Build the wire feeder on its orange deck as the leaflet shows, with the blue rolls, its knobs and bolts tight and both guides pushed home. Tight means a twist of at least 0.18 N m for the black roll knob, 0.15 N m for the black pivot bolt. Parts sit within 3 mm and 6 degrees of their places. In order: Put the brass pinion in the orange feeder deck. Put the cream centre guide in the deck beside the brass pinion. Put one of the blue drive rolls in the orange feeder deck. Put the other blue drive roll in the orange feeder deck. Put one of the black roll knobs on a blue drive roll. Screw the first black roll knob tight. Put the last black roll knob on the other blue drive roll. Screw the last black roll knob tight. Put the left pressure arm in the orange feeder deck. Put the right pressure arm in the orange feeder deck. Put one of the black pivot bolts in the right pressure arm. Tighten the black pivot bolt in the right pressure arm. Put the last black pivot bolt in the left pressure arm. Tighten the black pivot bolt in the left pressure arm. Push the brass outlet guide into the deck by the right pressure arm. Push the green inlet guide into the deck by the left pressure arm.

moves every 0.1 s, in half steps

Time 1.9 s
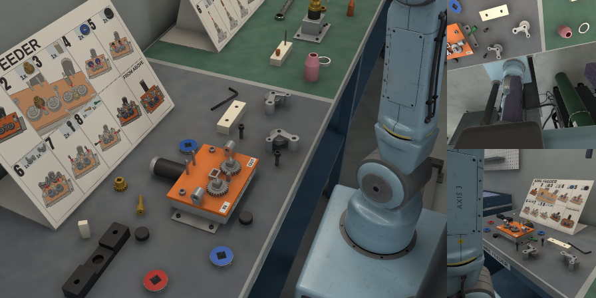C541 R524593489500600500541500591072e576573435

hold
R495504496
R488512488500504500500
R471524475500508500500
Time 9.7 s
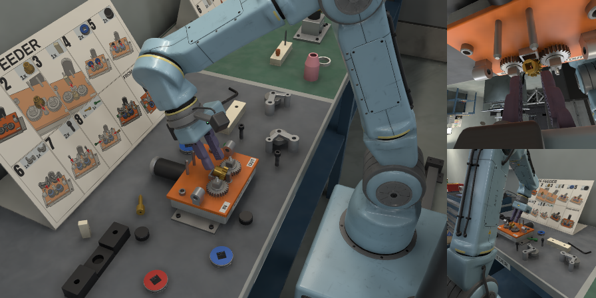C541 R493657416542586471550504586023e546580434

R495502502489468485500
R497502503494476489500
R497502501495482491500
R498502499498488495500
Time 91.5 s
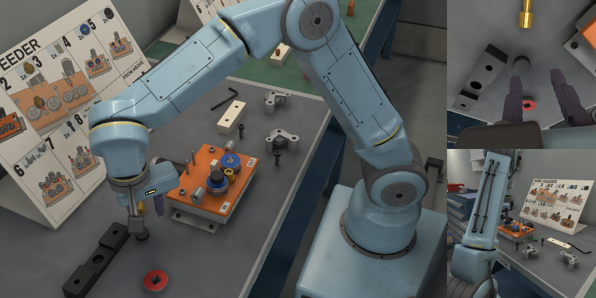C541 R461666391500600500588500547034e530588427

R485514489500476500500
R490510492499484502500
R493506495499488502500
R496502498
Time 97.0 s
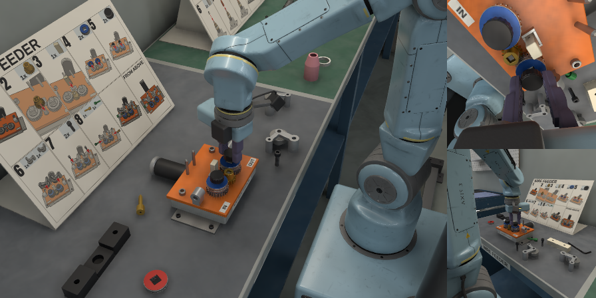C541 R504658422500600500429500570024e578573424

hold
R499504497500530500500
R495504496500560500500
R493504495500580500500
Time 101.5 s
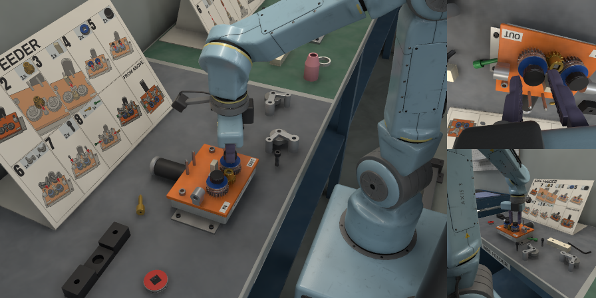C541 R502656428499600500508500400030e577573424

R489500495500404500500
R488500493500398500500
R489500491500396500500
R491500490500396500500
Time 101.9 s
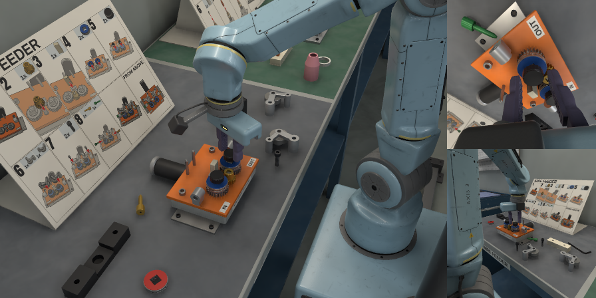C541 R499656427500600499573500432030e574573427

R494500489502396501500
R496500490502398501500
R499500487500396500500
R501500487500396500500
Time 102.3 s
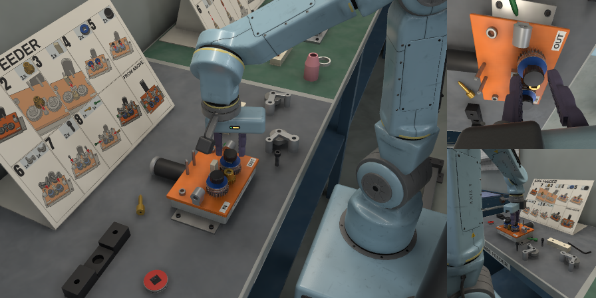C541 R498656424500600500600500503030e573573428

R504500486500398500500
R507500488500402500500
R508500490502404501500
R509500493502406501500
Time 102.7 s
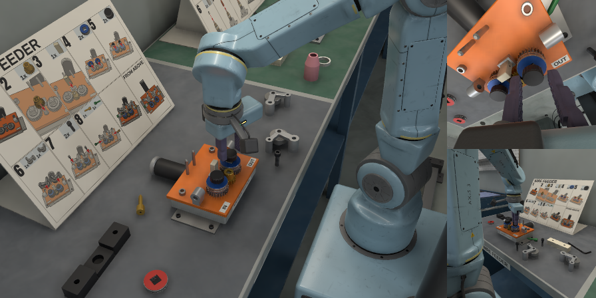C541 R499656422499600500571501571030e575573426

R509500495500406500500
R510500496500404500500
R512500496500406500500
R513500499500408500500
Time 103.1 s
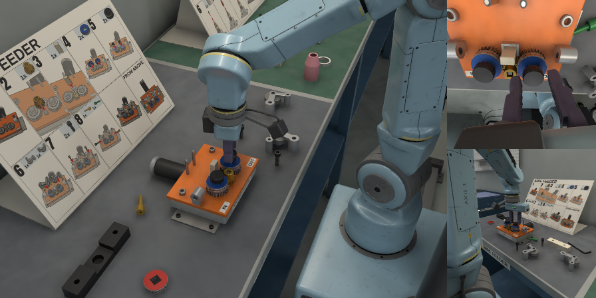C541 R502656421500600499507501600030e577573424

R512500503500410500500
R512500503502410501500
R511500505502408501500e512500486
R510500508500408500500e510500487
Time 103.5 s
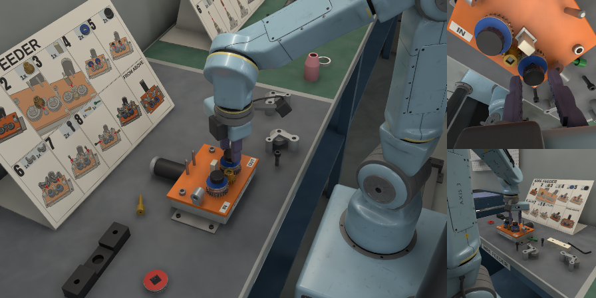C541 R504656421500600500443500582030e579573422

R507500509500406500500
R506500511500406500500
R504500510500408500500
R501504509500428500500
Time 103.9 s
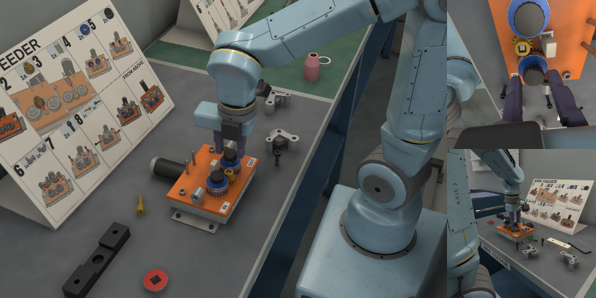C541 R505656424500600500403500526030e580573422

R498508506500454500485
R497508503500476500500
hold
hold
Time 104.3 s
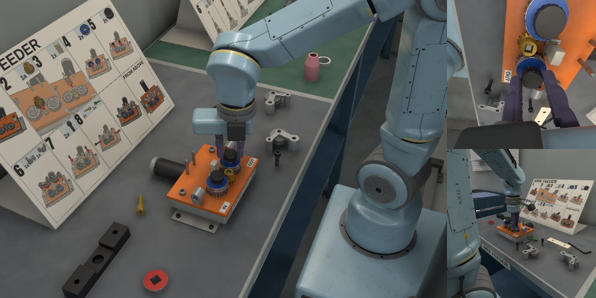C541 R505657424500600500400500503025e579573423

hold
R501504498500522500500
R500504496500552500500
R499504493500576500500
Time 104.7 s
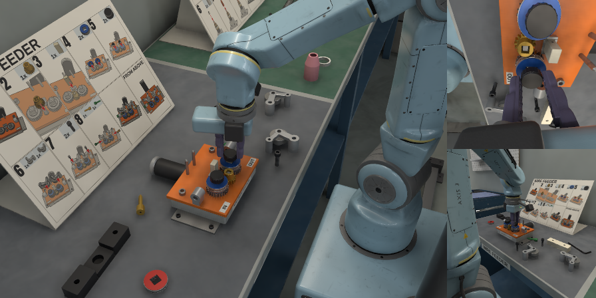C541 R505657424500600500402500521025e579573423

R497504492500588500500
R494502493500594500500
R492504492498596499500
R492504494498598499500
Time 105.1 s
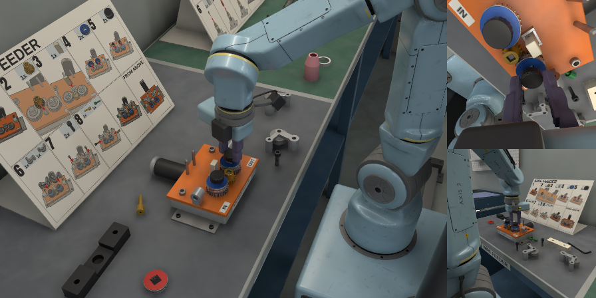C541 R504657422500600500436500577025e578573423

R491504496500596500500
R490504498500594500500
R489504500500596500500
R490504502500598500500
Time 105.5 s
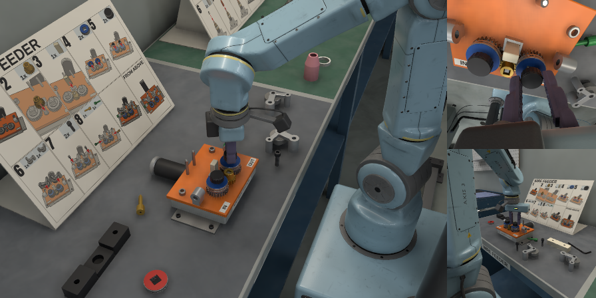C541 R502657421500600500501500600025e576573425

R490504504498600499500
R491504505498600499500
R492504508500602500500
R494504508500602500500
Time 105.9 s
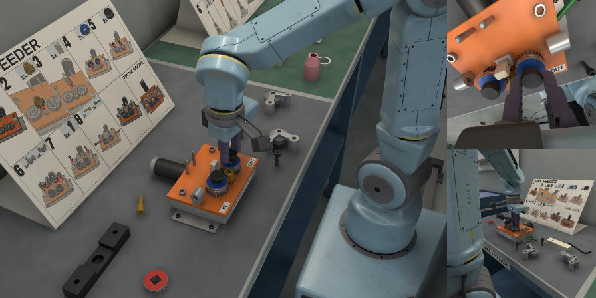C541 R500657422500600500568500574025e574573426

R495504511498602499500
R497504512498604499500
R499504513500604500500
R502504512500604500500
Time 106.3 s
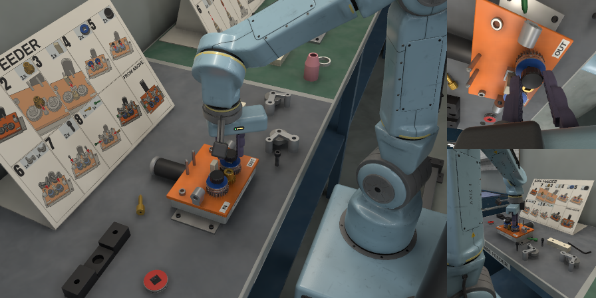C541 R499657424500600500600500508025e573573428

R504504512500604500500
R506504511500604500500
R508504512500606500500
R510504508500606500500
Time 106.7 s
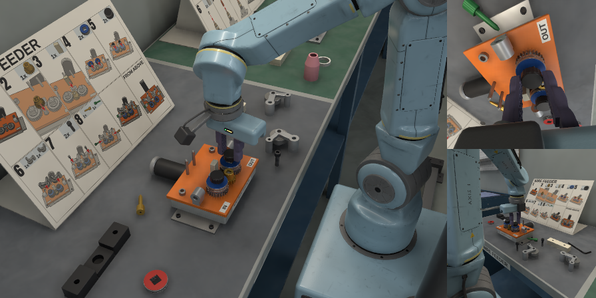C541 R499657426499600500577500436025e574573427

R510504506500606500500
R511504505498604499500
R511504505498592499500
R508504501500564500500
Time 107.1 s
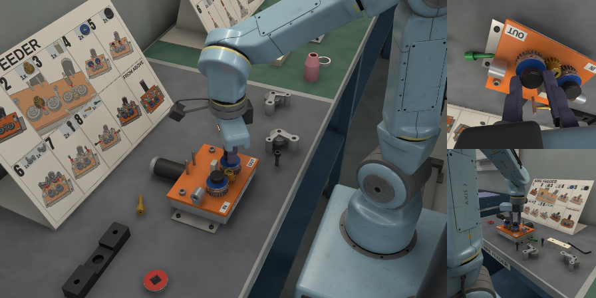C541 R501657427499600499514500401025e576573426

R504504500501536498500
hold
R502504501500506500500
hold
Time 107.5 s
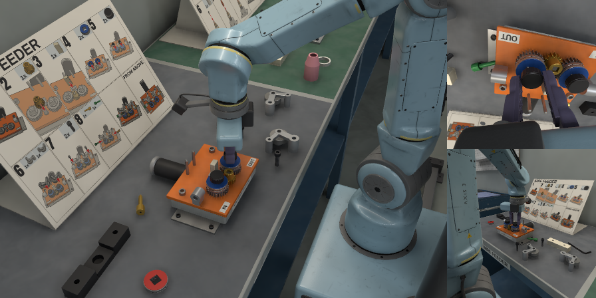C541 R502657427500600500499500400025e576573425

hold
R500500500500500500500
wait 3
R500500500500500500514
R500500500500500500506
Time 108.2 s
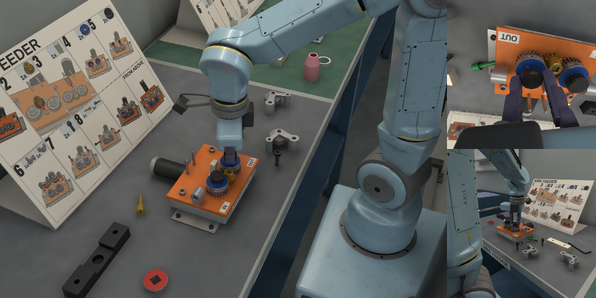C541 R502657427499600500498500400028e576573425

hold
hold
R500500500500498500500
R499496502500486500500
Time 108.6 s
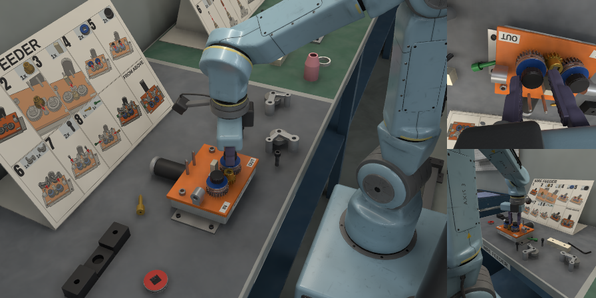C541 R502657428499600500499500400031e576573425

R497492503500470500500
R495494502500452500500
R492498499500434500500
R491500496500416500500
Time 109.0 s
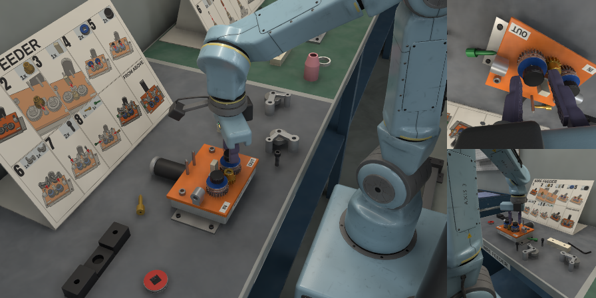C541 R501656428500600499526500404031e576573426

R490500494502404501500
R490500492502398501500
R492500488500398500500
R495500487501396498500
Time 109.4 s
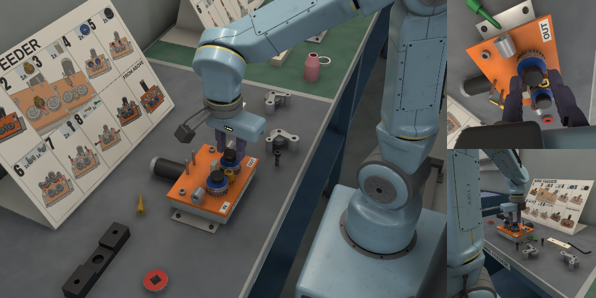C541 R499656426499600500589500454031e574573427

R496500488500396500500
R499500487500396500500
R503500488500400500500
R505500489500402500500
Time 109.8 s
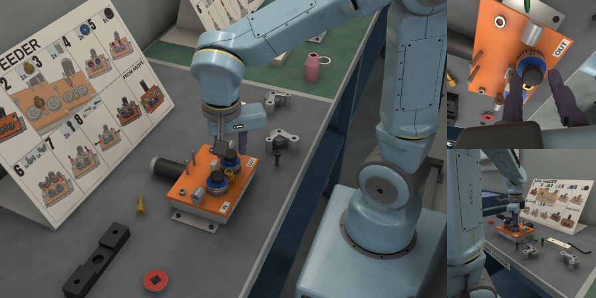C541 R499656423500600499596500529031e573573427

R506500490502402501500
R508500490502402501500
R510500491500402500500
R511500494500406500500
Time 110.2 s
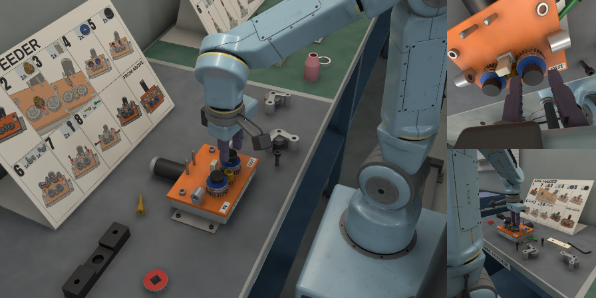C541 R500656421500600500551500586031e575573426

R512500496500404500500
R513500499500404500500
R513500501500406500500
R512500503500404500500
